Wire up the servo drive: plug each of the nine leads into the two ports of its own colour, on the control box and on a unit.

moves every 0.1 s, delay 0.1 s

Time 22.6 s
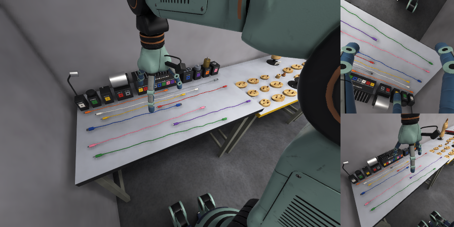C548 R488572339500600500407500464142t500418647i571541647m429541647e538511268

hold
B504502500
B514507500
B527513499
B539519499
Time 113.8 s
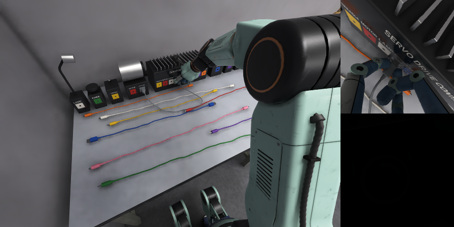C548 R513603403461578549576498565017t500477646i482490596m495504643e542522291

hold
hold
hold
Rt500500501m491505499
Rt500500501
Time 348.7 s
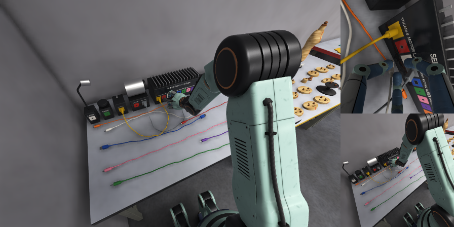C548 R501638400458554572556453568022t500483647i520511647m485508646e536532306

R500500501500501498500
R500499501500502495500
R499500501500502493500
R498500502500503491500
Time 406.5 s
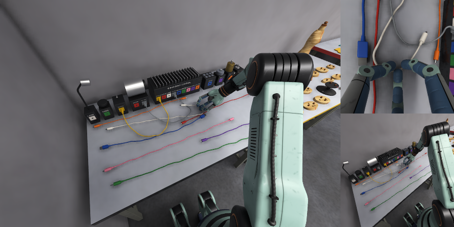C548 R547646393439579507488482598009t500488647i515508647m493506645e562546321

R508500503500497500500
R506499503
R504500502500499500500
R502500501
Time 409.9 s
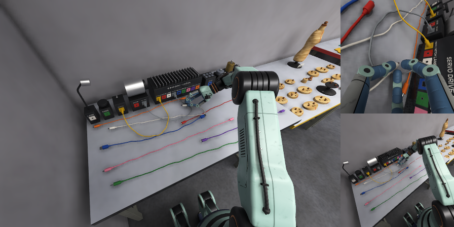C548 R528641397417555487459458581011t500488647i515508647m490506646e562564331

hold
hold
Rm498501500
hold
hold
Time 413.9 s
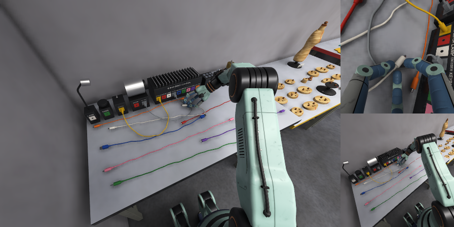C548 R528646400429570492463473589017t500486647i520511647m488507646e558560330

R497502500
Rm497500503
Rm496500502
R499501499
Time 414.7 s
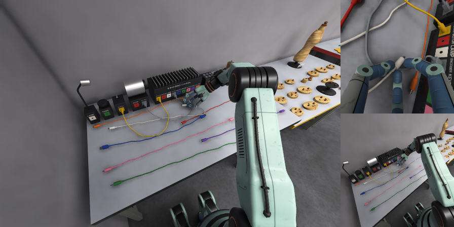C548 R527646400429570492463473589018t500486647i520511647m488507647e557560330

Rm505493500
Rm505493500
Rt500503499m505493499
Rt500504498m505493497
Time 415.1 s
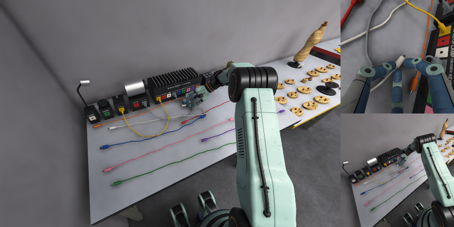C548 R527646400429570492463473589014t500489647i520511647m491505648e557560330

Rt500506497m504494496
Rt500507496m501496497
Rt500507496m498497498
Rt500507496m497498499
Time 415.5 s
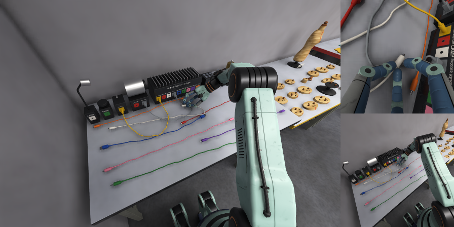C548 R527646399429570492463473589013t500490647i520511647m492505648e557560330

Rm497497498
hold
hold
hold
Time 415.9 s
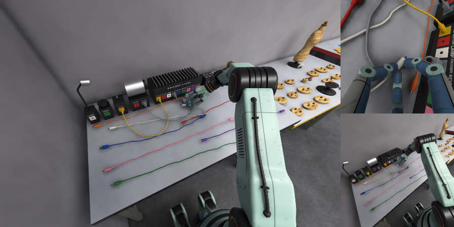C548 R526646399429570492463473589013t500493645i520511647m489507646e557560330

hold
R500500500502500499500
R500500500504499499500
R500499499506499499500
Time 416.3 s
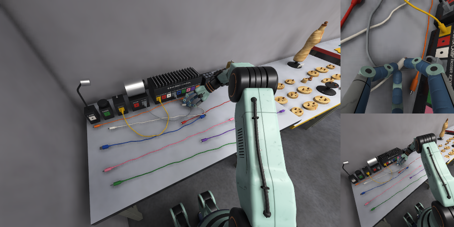C548 R527646399430571492463472589013t500493644i520511647m489507646e557559329

R500499499509499498500
R500499499510498498500t500495503m506498500
R500498500510498499500t500491505m507498500
R499499500509499499500t500488506m508499500
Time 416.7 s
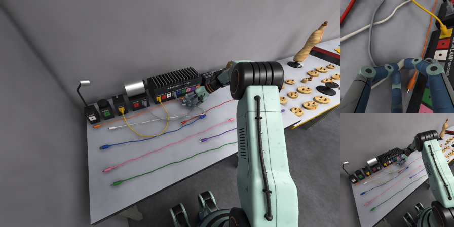C548 R526646399431573499460463584013t500493645i520511647m487506647e556554327

R496499499505499499500m507499499
R493500498t500499501m501500500
R492501498500498499500t500504498m498500500
R491501497500496499500t500508496
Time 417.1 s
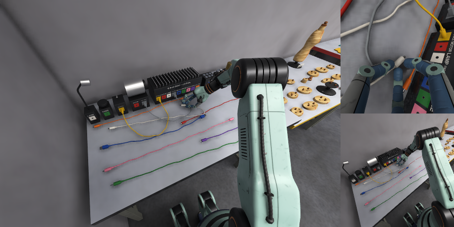C548 R525645399432573505459456580014t500486649i520511647m495505647e555551325

R491501497500496499500t500509494m497500500
R492500498500496498500t500503498
R493499498500495498500t500498501
R495498499500495499500
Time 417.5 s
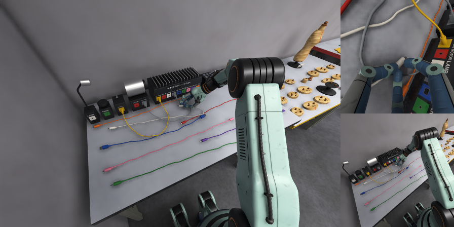C548 R522645398433575501453457577010t500494644i520511647m492505647e553551325

R499496499499498499500
R501494499498501499500
R499493499496503498500
R497493498494504497500
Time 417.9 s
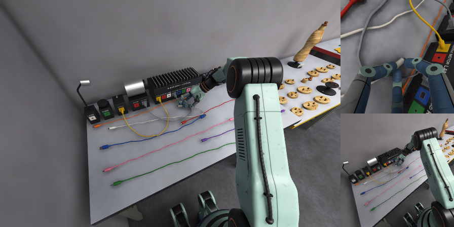C548 R520643397435576497450459576012t500491646i520511647m491505647e552551325

R496495498494504497500
R497497498495503498500
R497498499
hold
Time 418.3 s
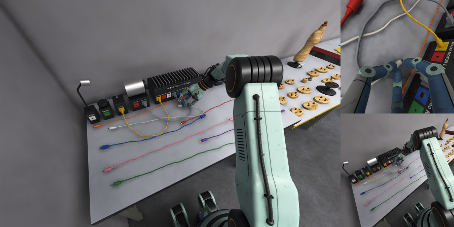C548 R519641396438578495453468582012t500491646i520511647m491505647e551550324

R499499500499500500500
hold
hold
Rt500492500i502501500m494504500
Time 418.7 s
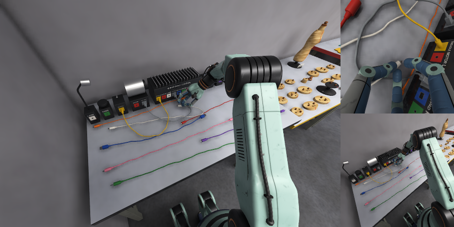C548 R519641396438578494453469582012t500491646i520511647m491505647e551550324

hold
hold
hold
hold
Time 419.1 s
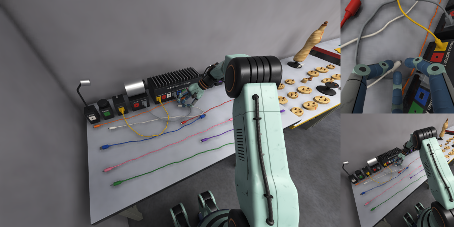C548 R519641396438578494453469582023t500483646i521512647m486509647e551550324

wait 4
R499500500500501499500
R498501501
R498501502500501499500
R497502503500503498500
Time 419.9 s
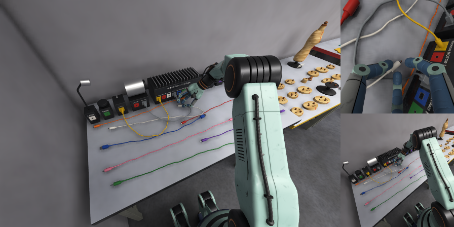C548 R518641396438579494453469583024t500483646i521512647m485509647e550550324

R497503504501504496500
R497504503501504496500
R497505502500503497500
R498507501500502498500
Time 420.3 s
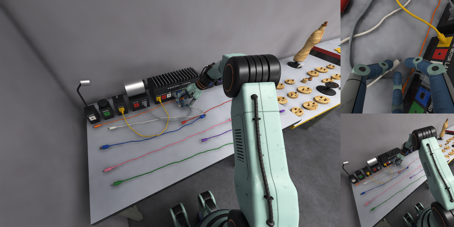C548 R517643398442581498456471585024t500483646i521512647m485509647e549549323

R499506500
R499504500
R500503500
hold
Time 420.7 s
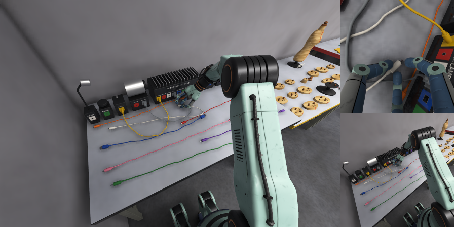C548 R516645398443582499457472586024t500483646i521512647m485509647e548550324

hold
hold
Rt500504500m503498500
hold
hold
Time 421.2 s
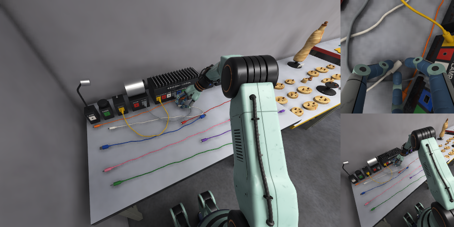C548 R517645398443582499457471586022t500485646i521512647m486508647e548550324

hold
Rm503498499
Rt500502500m503497498
Rm504496497
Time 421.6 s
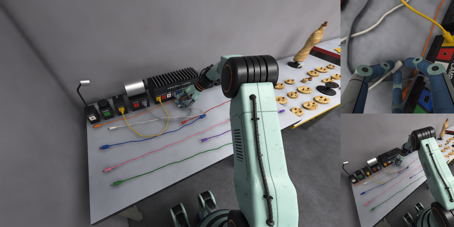C548 R517645398443582499457471586020t500486647i521512647m488508647e548550324

Rt500503500m504496497
Rt500503499m503496497
Rt500504498m502496498
hold
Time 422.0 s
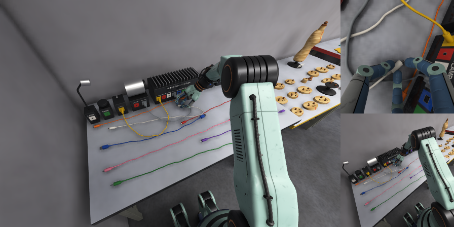C548 R517645398443582499457471586018t500486648i521512647m489507646e548550324

hold
hold
R500498499
R501495498
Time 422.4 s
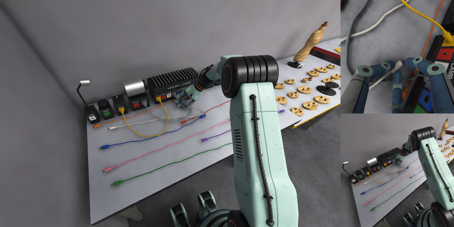C548 R517645398443582499457471586018t500486647i521512647m489507646e548550324

R502493496500502500500
R504493494500507501500
R507493493500511502500
R508495494500512503500
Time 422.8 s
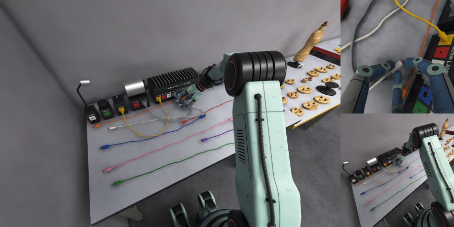C548 R518642396442582503464471588018t500486647i521512647m489507646e548546321

R508497495500512503500
R507499496501512502500
R506501497501513502500
R504501498501513503500
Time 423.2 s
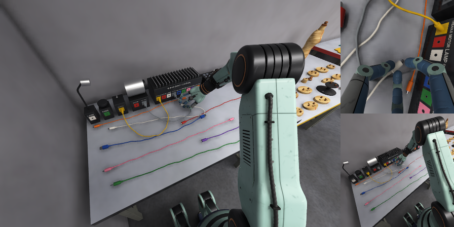C548 R521641394441579515482469593018t500487647i521512647m489507646e550540316

R504501499501513503500
R504500498501513503500
R503500498502512503500
R503501498502512502500
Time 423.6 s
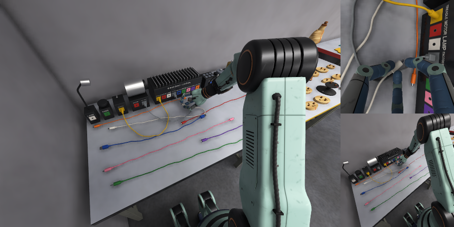C548 R523641394441576528503467594018t500487647i521512647m489507646e550536313

R504501498501513502500
R503501498501513503500
R503500499502513503500
R504500498502513502500
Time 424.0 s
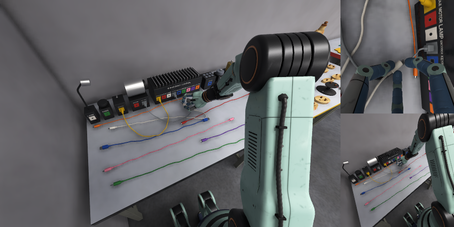C548 R525642394445573541522465591018t500487647i521512647m489507646e549533310

R504501497502513502500
R503501497502513502500
R503501497502512501500
R504500497502513501500
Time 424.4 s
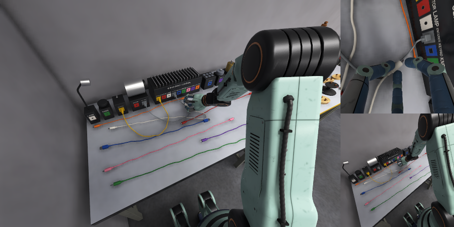C548 R526642393452570553541464584018t500487647i521512647m489507646e548531306

R505499497502513502500
R504500497502513502500
R503501497502512501500
R503501497502510501500
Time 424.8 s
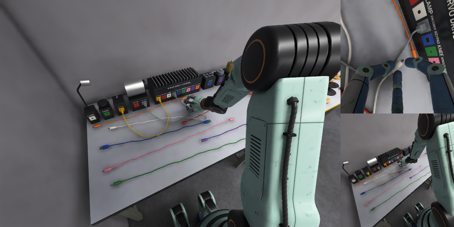C548 R528642392462567564557463573018t500487647i521512647m489507646e546528304

R504501497501508501500
R502501498501506500500
R501500499
R500500500500501500500
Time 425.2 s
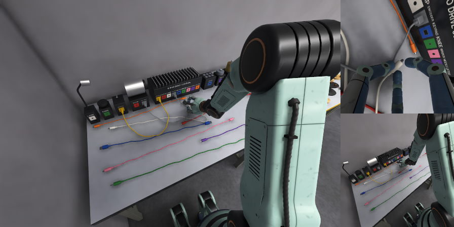C548 R530642391469566569565462566018t500487647i521512647m489507646e545527302

hold
R500500500
hold
hold
hold
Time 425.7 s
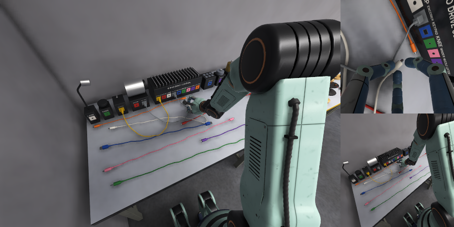C548 R530642391469566569565462566018t500487647i521512647m489507646e545527302

R499500501500498500500
R497500503500496500500
R495500505500494500500
R494500506500492500500
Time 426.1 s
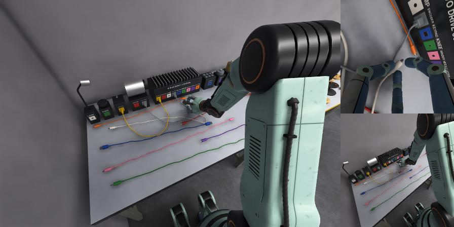C548 R529642392466566567562462568018t500487647i521512647m489507646e545528303

R494500507500491500500
R495500506500491501500
R495500506500491501500
R496501505500492500500
